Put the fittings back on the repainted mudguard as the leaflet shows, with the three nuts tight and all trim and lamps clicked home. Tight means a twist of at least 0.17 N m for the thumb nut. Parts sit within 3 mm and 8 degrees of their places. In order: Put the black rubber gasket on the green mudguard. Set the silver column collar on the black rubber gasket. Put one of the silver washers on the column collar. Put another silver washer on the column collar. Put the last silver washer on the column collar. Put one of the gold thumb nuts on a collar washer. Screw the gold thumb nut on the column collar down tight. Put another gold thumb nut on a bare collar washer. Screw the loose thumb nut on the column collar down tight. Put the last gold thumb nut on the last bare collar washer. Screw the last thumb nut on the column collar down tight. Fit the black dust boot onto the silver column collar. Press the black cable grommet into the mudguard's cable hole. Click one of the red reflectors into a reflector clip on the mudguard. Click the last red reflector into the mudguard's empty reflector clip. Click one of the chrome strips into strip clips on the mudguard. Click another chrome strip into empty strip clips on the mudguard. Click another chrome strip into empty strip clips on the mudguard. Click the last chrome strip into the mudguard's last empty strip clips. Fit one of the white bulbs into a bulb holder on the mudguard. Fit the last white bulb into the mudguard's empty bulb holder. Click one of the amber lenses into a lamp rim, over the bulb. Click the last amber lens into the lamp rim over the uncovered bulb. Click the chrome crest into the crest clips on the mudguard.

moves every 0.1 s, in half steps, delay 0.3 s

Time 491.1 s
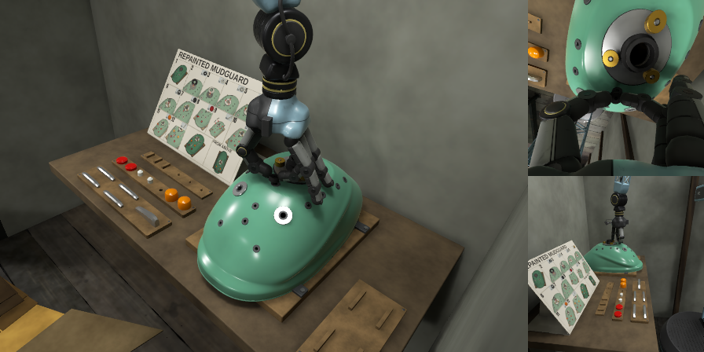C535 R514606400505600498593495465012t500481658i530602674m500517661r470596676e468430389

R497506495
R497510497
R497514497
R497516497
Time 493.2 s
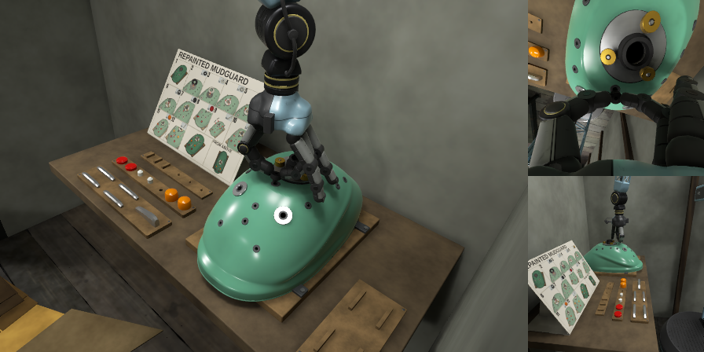C535 R515604399505600498593495465013t500481658i530607671m500517661r470596676e468429388

R498472500t500506497i500504497m500490495r500497502
R498468500i500501499r500494503
R500472500r500494503
R500484500
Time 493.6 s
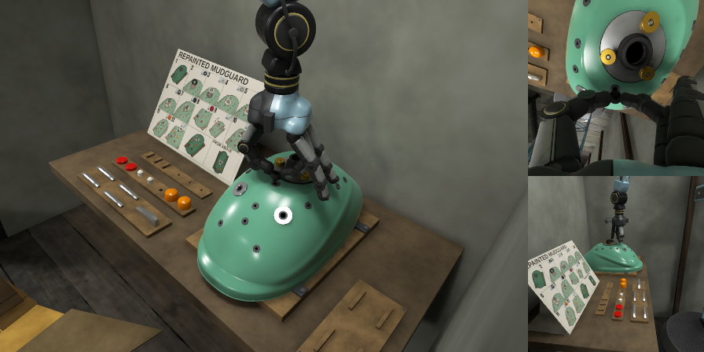C535 R515603400505600498593495465013t500480658i530608670m500516661r470603672e467428388

Ri500503498r500497502
hold
hold
R500516500507500496500
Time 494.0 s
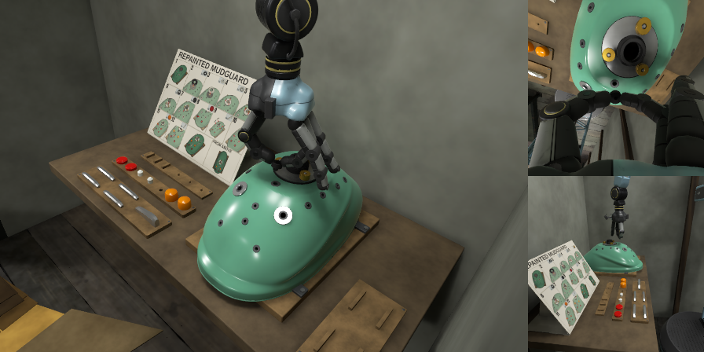C535 R515598399505600498593495465013t500480658i530604673m500516661r470597675e464424387

R500532500514500491500
R502536498516502488500
R500530500516502490500
R500516502511500493500
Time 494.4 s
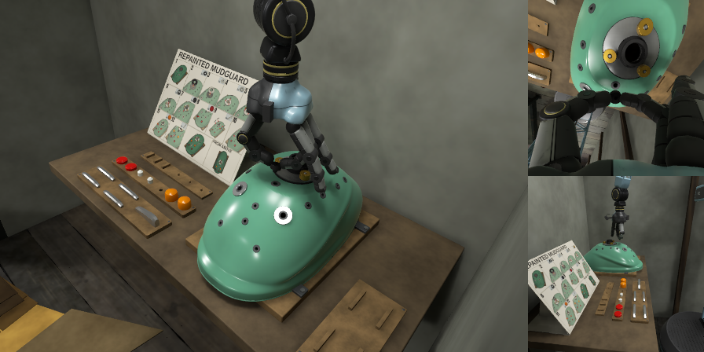C535 R514600400507600502593494465013t500480658i530605672m500516661r470595676e466424385

hold
hold
hold
Rt500507496i500504497m500489494r500501499
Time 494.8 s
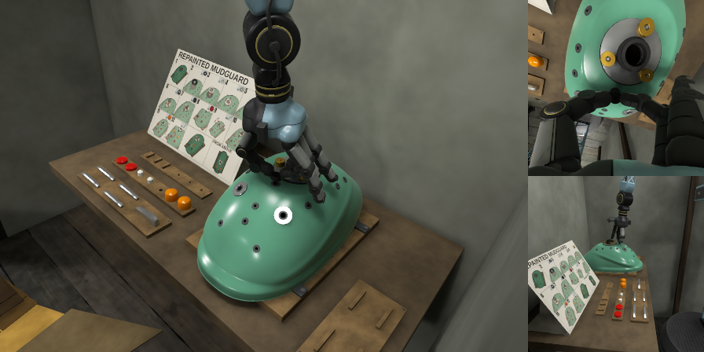C535 R515605400513599510593492464013t500480658i530605672m500516661r470595676e477426375

R502502502t500511494i500505497m500483490r500503498
R502506502t500513493m500480488r500501499
R500510500i500504497
R500508502r500498501
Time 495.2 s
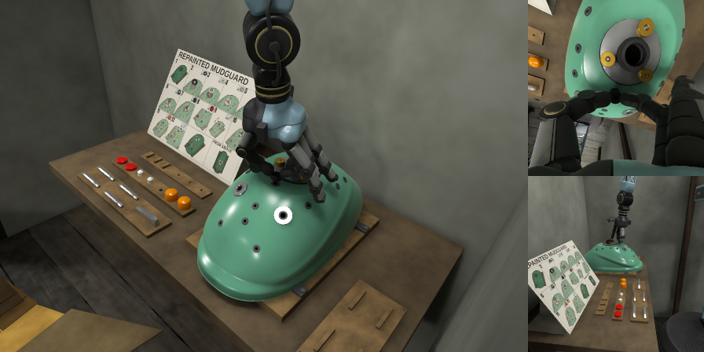C535 R515605400513599510593492464013t500480658i530604673m500516661r470595676e478426374

R503504503i500501499
R504500499
R503502497
R501502494502500500500
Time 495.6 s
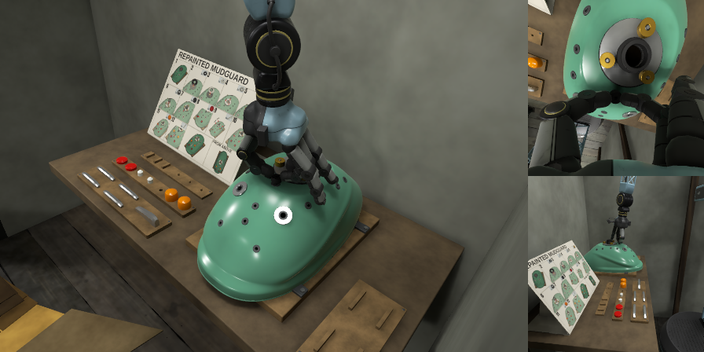C535 R515607400513599510593492464012t500481658i530604673m500516661r470596676e479427375

R499500494
R496500499
R495500503
R497500505
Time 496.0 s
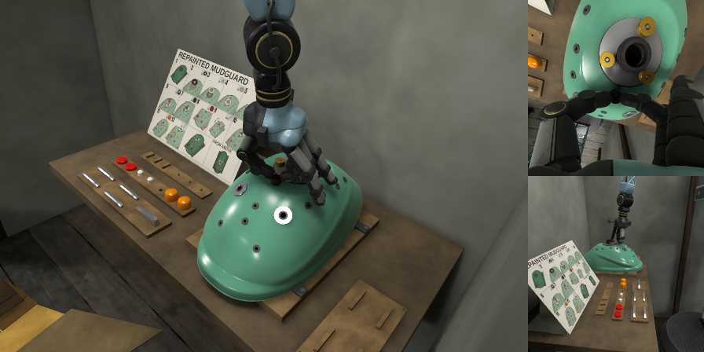C535 R515607400513599511593492464012t500481658i530603673m500516661r470595676e480427373

R501500506
R500502502
R500502498
R500506498
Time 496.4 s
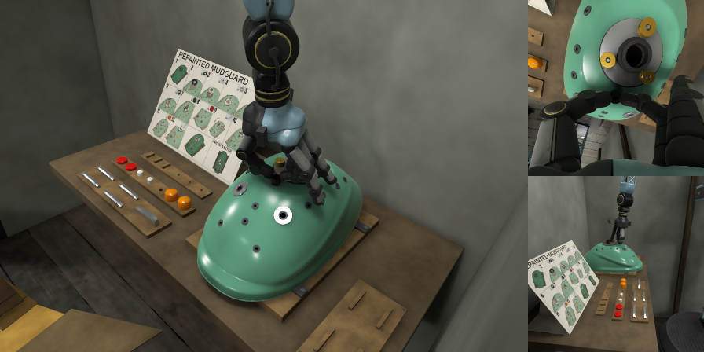C535 R515607400513599511593492463012t500481659i530603673m500517661r470595676e480427373

R500508498
R500510498
R500508498
R500508498
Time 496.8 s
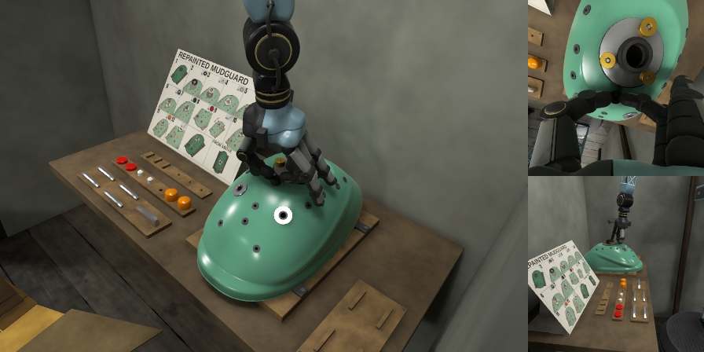C535 R515608400513599511593492464012t500481659i530603673m500516661r470595676e480428373

hold
hold
R502502500t500510495i500504497m500483491r500499500
R502496500t500508496m500486493
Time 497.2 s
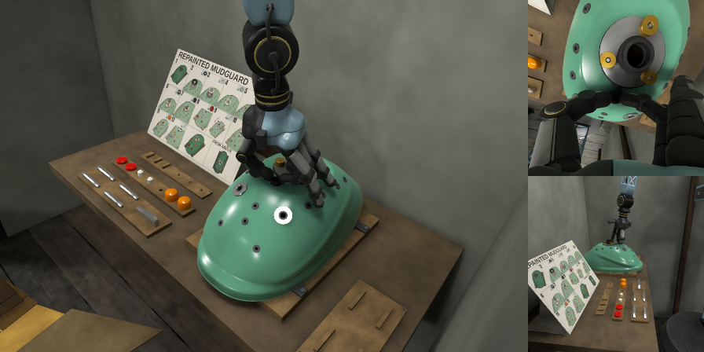C535 R515608400513598511593492464012t500481658i530603673m500517661r470595676e481429373

R500490500t500506496m500489494
R500486502t500505497m500491495
R500482502m500492495
R500480500t500504497i500507496m500493496r500501500
Rt500503499i500508495m500498500r500503499
Ri500509494m500500501r500505498
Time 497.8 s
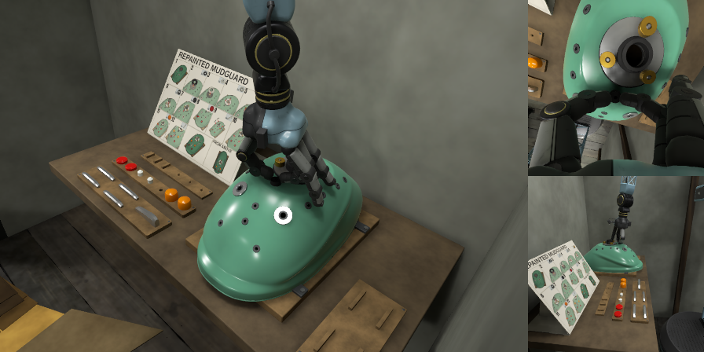C535 R515607400513599511593492464012t500481659i530601674m500516661r470594676e480428373

Rt500501502i500520484m500500503r500530481
Rt500504501m500498502
R498498500t500498501i500513490m500505502r500516489
R491492506498496500500t500494500m500509500r500507494
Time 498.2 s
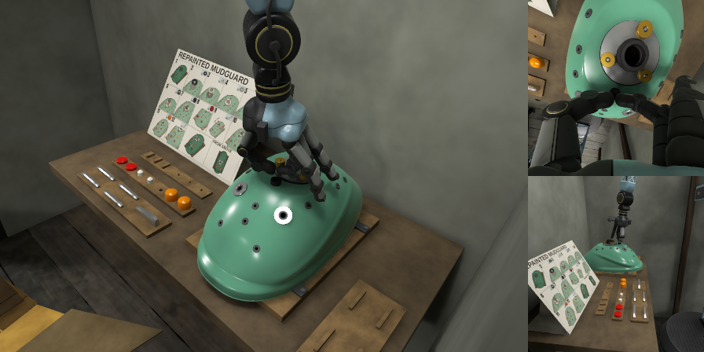C535 R515605400513599511593492464001t500485657i530606671m500509658r470596675e478426373

R481486515498492500500t500490500m500512500
R461484527498488500500t500488500i500505496m500513500
R443486540496482501500t500488500i500504496m500512500
R430488551494476499500
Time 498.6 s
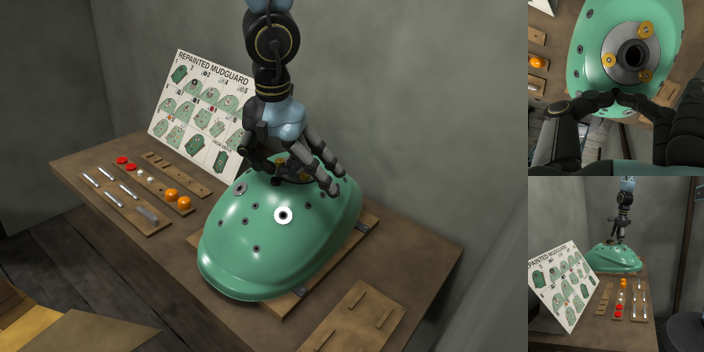C535 R514604401513599511593492465005t500484658i530620662m500512660r470621660e477425374

R421492557494474499500m500505500
R413498561494472499500
R411502561494470501500
R411506561494472501500
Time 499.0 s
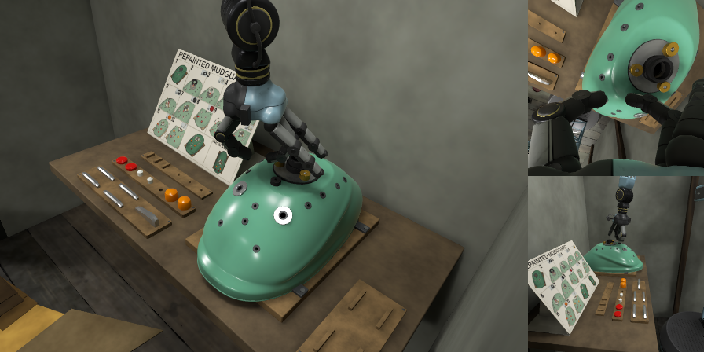C535 R503601409511599510597491478031t500472658i530624658m500526660r470624657e467422382

R413512561496472499500
R416516562496472499500
R418518562494472501500
R415522560494472501500
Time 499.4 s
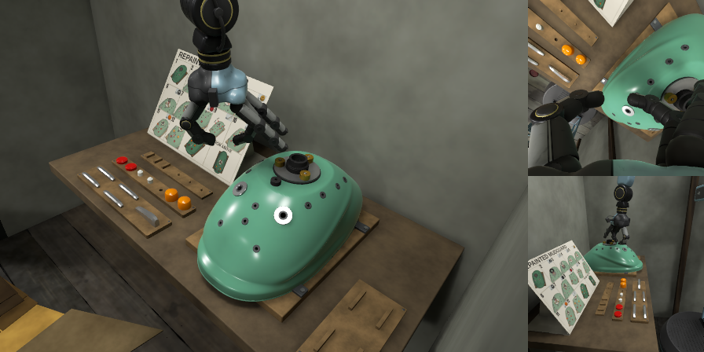C535 R484601422509599508600491499036t500469658i530625657m500528660r470624657e452422395

R413528559496472501500
R414532556496470501500
R419534558497470503500
R420538555497472503500
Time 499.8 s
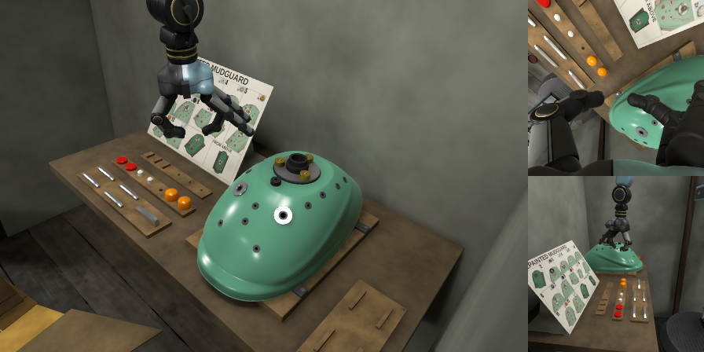C535 R465605436508600506597491521036t500469658i530625657m500528660r470624657e436426407

R422538555498472500500
R423542557498472500500
R424546554498472502500
R427550556498472502500
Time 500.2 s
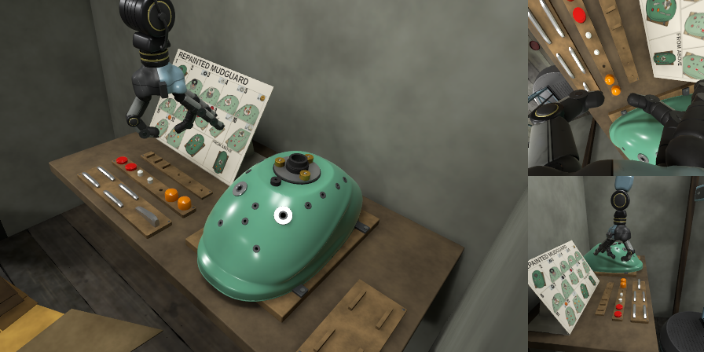C535 R447613448505600504590494543036t500469658i530625657m500528660r470624657e423434416

R429552555498472502500
R428556553498472502500
R427558549498472502500
R429556547498472502500
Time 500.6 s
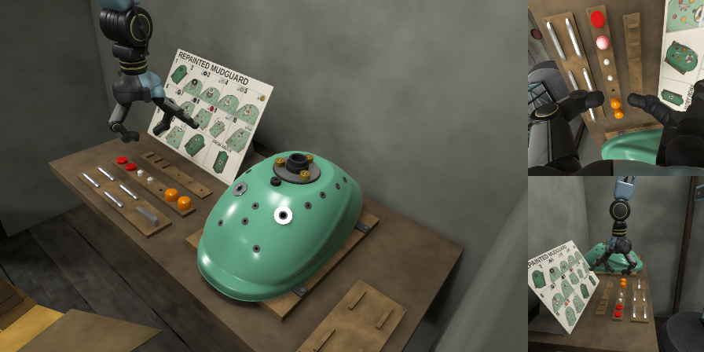C535 R430623460503600503579496561036t500469658i530625657m500528660r470624657e411444424

R432552544498472502500
R447546539500478502500
R462540529500482502500
R479534515500488502500
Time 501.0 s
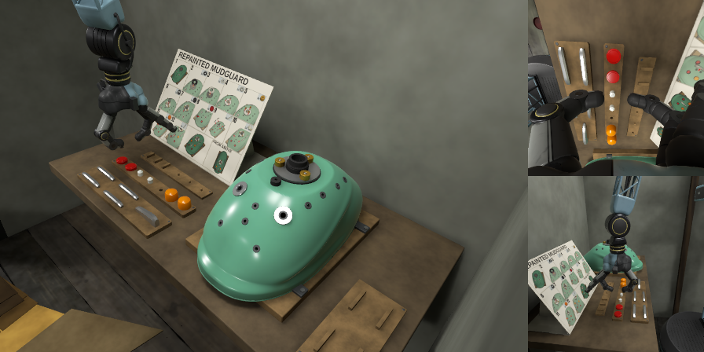C535 R414636471501600501564499577036t500469658i530625657m500528660r470624657e401458431

R491528506500494500500
R498516500
hold
hold
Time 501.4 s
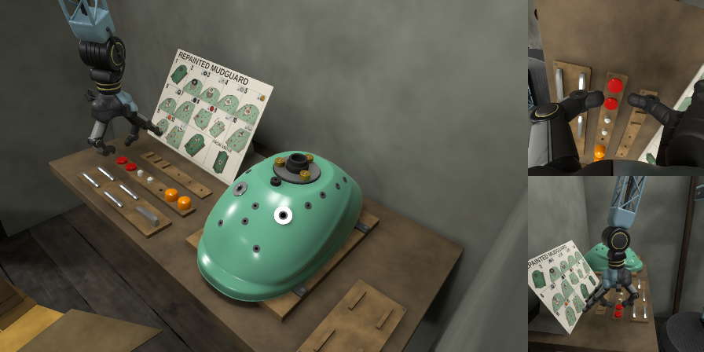C535 R405645478500600499552500585036t500469658i530625657m500528660r470624657e397469434

hold
R503520497
R505536497
R505534497
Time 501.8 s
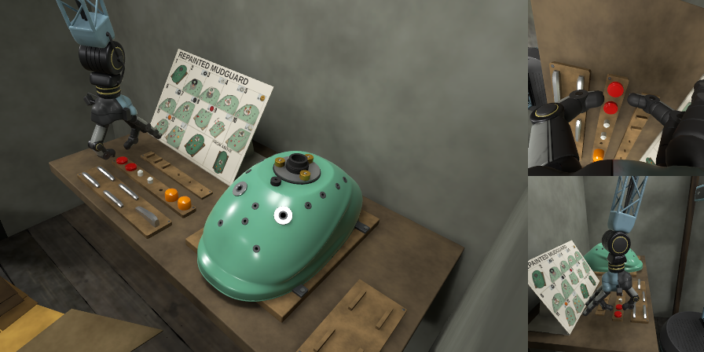C535 R405647478500600500551500586036t500469658i530625657m500528660r470624657e396471435

R502520500
R500510498
hold
hold
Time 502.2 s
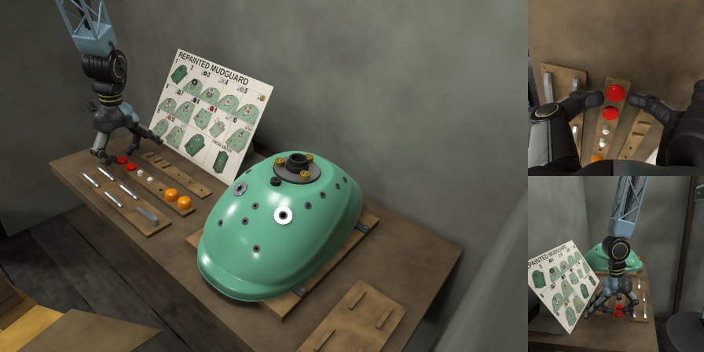C535 R405653478500600499552500586036t500469658i530625657m500528660r470624657e397476436

Rt500503500m500498500
Rt500507500m500495500
Rt500506500
Rm500495500
Rt500502500m500495500
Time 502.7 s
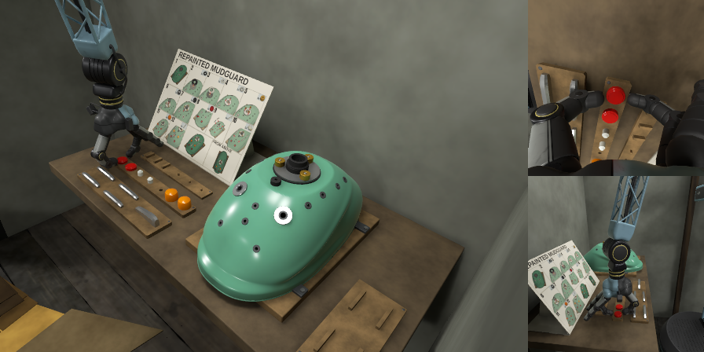C535 R405654477500600500552500586035t500470658i530625657m500528660r470624657e397477436

Rt500497500m500499500
Rt500499499i500498502m500497498r500499501
Rt500501498i500494505m500496497r500495504
R500498500t500503499i500493506m500495498r500493506
R500494498i500492506r500493506
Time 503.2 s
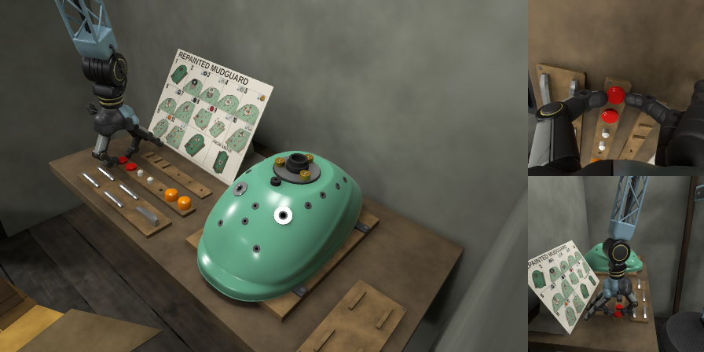C535 R405654477500600500552500586025t500475658i530625657m500523661r470624657e397477436

R498488498i500492506m500495499r500492506
R498482498t500504499i500492506m500494498r500493505
R500476498i500492505m500493497r500493505
R504470491t500505498i500492505m500492497r500492505
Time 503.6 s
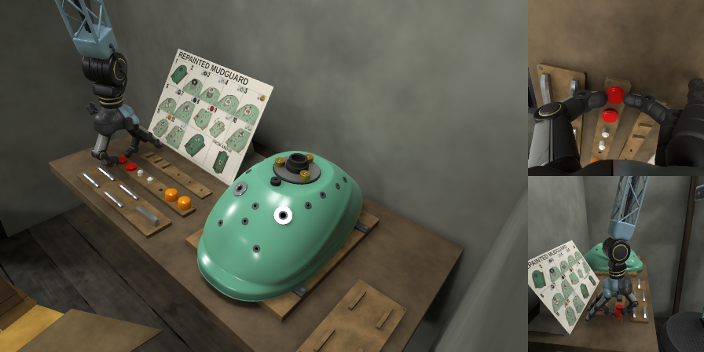C535 R405653477500600500552500586024t500474657i530618662m500522659r470619662e397476436

R512464483i500492505m500492497r500492505
R528460463i500492505r500492505
R545458445502498500500i500492505r500493504
R556456432i500492504r500494503
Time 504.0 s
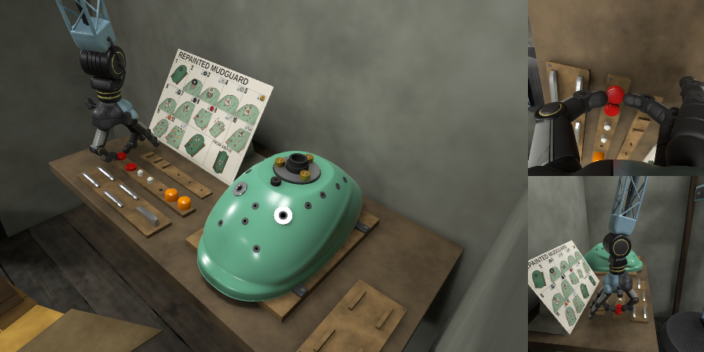C535 R405648477500600500552500586024t500474658i530608669m500521660r470610668e397471435

R561456425502500500500
R562460422504500499500r500496502
R562464420506500499500i500497501r500496502
R560468421505500497500
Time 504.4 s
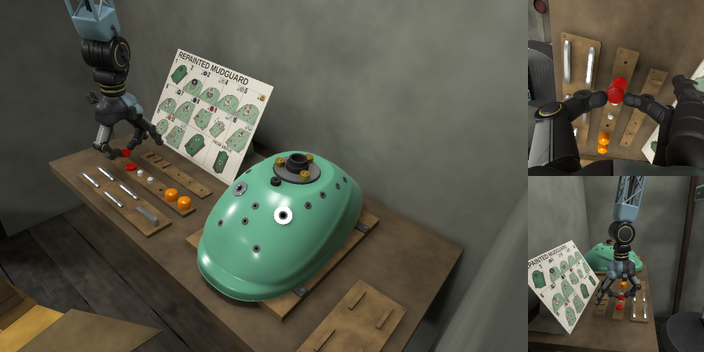C535 R414639466501600501551498586023t500474658i530599674m500521660r470601674e406459431

R558470423505498497500
R560472423507498496500
R564472422509500496500
R564476420509500496500
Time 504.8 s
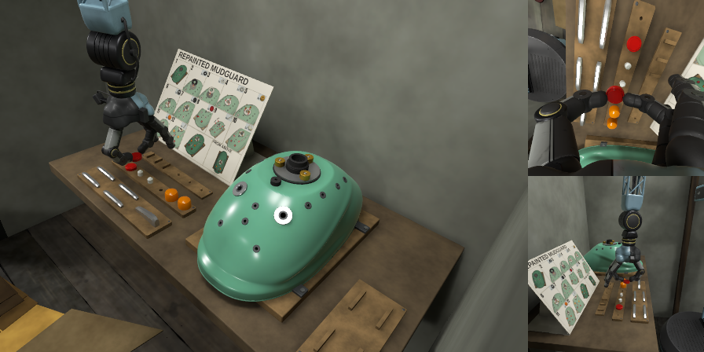C535 R428631449503600506550493586023t500474658i530595676m500521660r470596676e420448425

R562478420511500493500
R561482416511500493500
R561482416513500493500
R563484416515500493500
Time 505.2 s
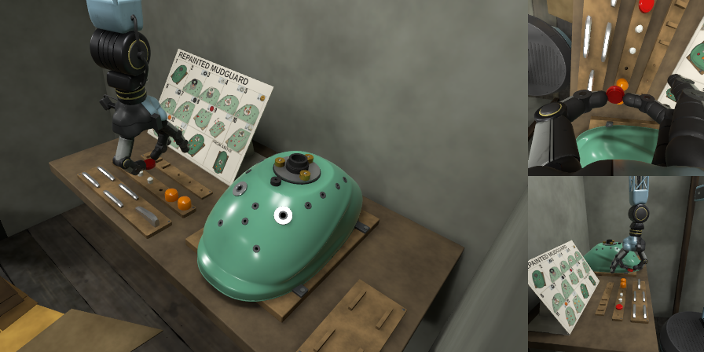C535 R441625432506599513549486586023t500474658i530594676m500521660r470596676e436441417

R565484415517500492500
R567486415517500492500
R567486415519500492500
R567488415521500491500
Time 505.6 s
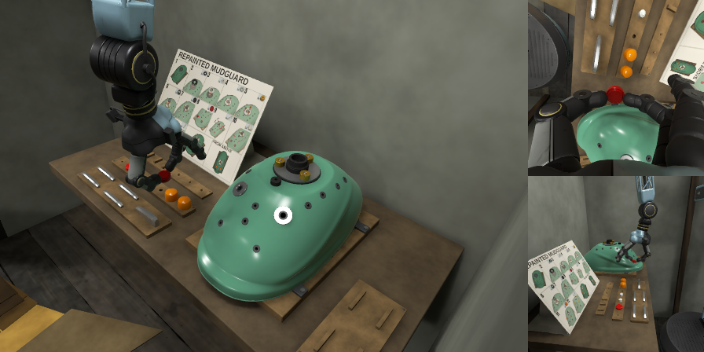C535 R455621414511597523548474584023t500474658i530594676m500521660r470596676e452439407

R565492415521498491500
R567496415523498491500
R570496412522500489500
R571496414524500488500
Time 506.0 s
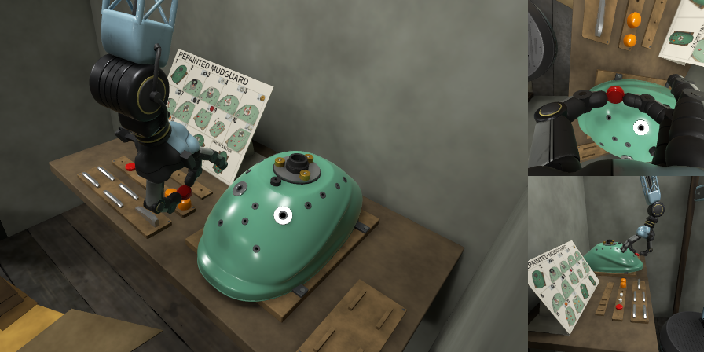C535 R470617396517592536545460580023t500474658i530594676m500521660r470596676e473441393

R569498417526500488500
R566502419526500488500
R561504427524500488500
R552508441521500491500
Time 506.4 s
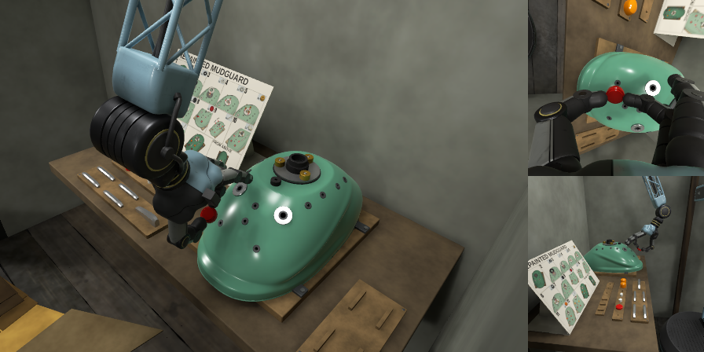C535 R485616378523583551541444572023t500474658i530594676m500521660r470596676e494450373

R540510460517500492500e535548439
R525514484511500493500
R513516505507500496500
R506510509
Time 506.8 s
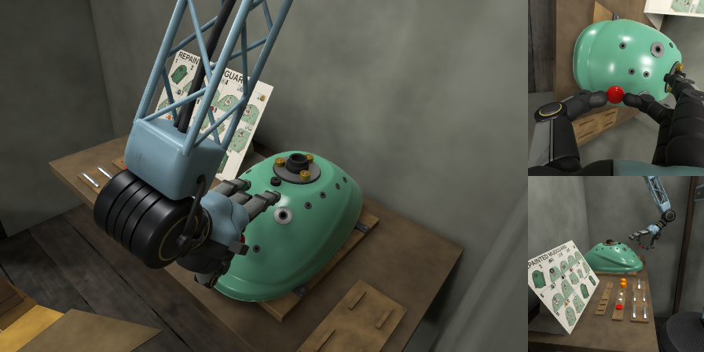C535 R498616362529571564536429561023t500474658i530594676m500521660r470596676e509461351

hold
hold
hold
R508514517t500508496i500503499m500487494r500502499
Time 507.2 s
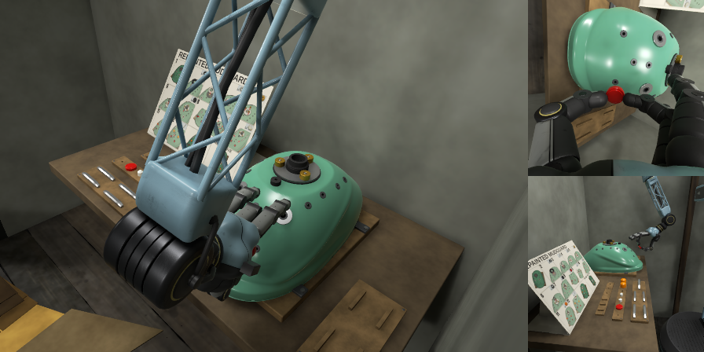C535 R502619361531566569534425557023t500474658i530594676m500521660r470596676e512467347

R515528529t500512494m500481490
R515530531t500513494i500501499r500500499
R512524526i500499500r500499500
R506518517m500481490
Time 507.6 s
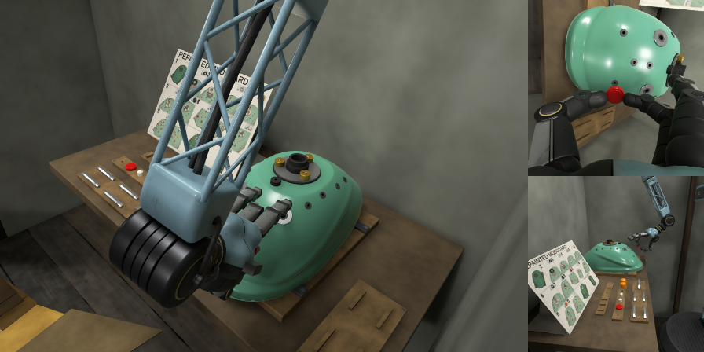C535 R503621364531565569533425557023t500474658i530596676m500521660r470596676e512468348

R505512511t500513493i500499501r500499501
R499504506
R497500503
R500498502
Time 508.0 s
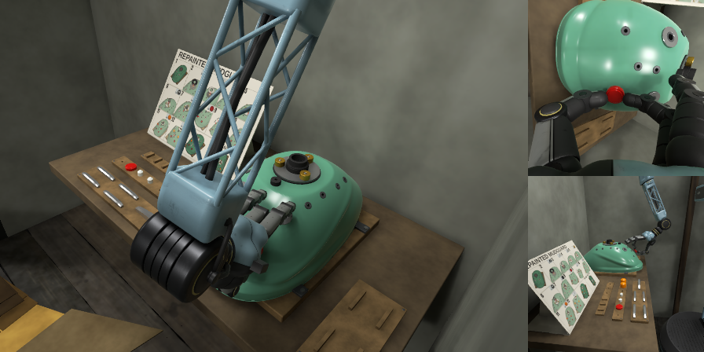C535 R505626368531566569534425557023t500474659i530595676m500521660r470596676e512472351

R505498503
R506498501
R506500499
R502504498
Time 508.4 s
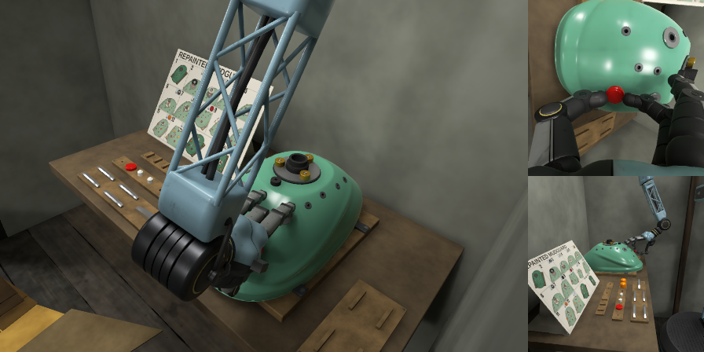C535 R506626369531566568534425557023t500474659i530595676m500521660r470595677e512473351

R498504498
R496502501
R495498503
R498498502
